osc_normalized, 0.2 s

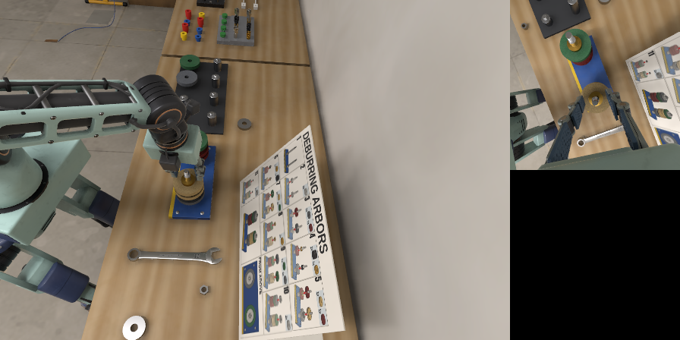R 399 134 152, -2 20 -98, 99 13 1, 50. Base. Camera 600 -221 758, -6 56 -83, 97 23 9

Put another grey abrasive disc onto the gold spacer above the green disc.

[-0.072, 0.173, 0.130, -0.024, -0.002, -0.026, 0.28, 0.000, 0.000, 0.000]
